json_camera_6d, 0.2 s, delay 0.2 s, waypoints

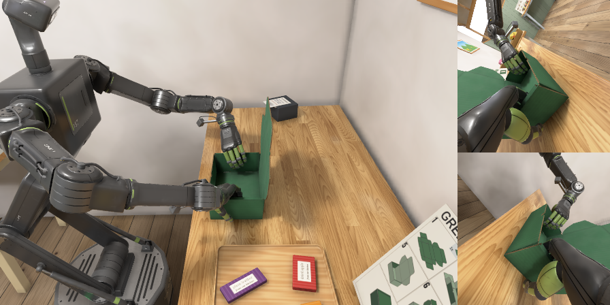R 4 184 1019, 42 69 59, 1 -65 76, 41, tips 15 19 124, 21 75 125, 4 75 125, -13 75 122, -28 77 109. L 26 39 1223, 38 83 41, 9 -47 88, 29, tips 15 -26 124, 21 -69 125, 4 -70 125, -12 -70 122, -28 -72 109. Base. Camera 1543, -5 -84 -55
{"right": {"position": [0.004, 0.184, 1.019], "rotation": [-0.908, 0.310, 0.283, 0.014, -0.652, 0.758], "gripper": 0.041, "thumb": [0.015, 0.019, 0.124], "index": [0.021, 0.075, 0.125], "middle": [0.004, 0.075, 0.125], "ring": [-0.013, 0.075, 0.122], "little": [-0.028, 0.077, 0.109]}, "left": {"position": [0.026, 0.039, 1.223], "rotation": [-0.921, 0.297, 0.253, 0.089, -0.472, 0.877], "gripper": 0.029, "thumb": [0.015, -0.026, 0.124], "index": [0.021, -0.069, 0.125], "middle": [0.004, -0.070, 0.125], "ring": [-0.012, -0.070, 0.122], "little": [-0.028, -0.072, 0.109]}, "base": [0.000, 0.000, 0.000]}

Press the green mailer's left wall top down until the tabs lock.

{"right": {"position": [0.003, 0.185, 1.020], "rotation": [-0.907, 0.307, 0.287, 0.018, -0.653, 0.757], "gripper": 0.041, "thumb": [0.015, 0.019, 0.124], "index": [0.021, 0.075, 0.125], "middle": [0.004, 0.075, 0.125], "ring": [-0.013, 0.075, 0.122], "little": [-0.028, 0.077, 0.109]}, "left": {"position": [0.032, 0.045, 1.226], "rotation": [-0.877, 0.377, 0.298, 0.113, -0.441, 0.891], "gripper": 0.023, "thumb": [0.015, -0.031, 0.124], "index": [0.021, -0.065, 0.125], "middle": [0.004, -0.067, 0.126], "ring": [-0.012, -0.068, 0.122], "little": [-0.028, -0.070, 0.109]}, "base": [0.000, 0.000, -0.001]}
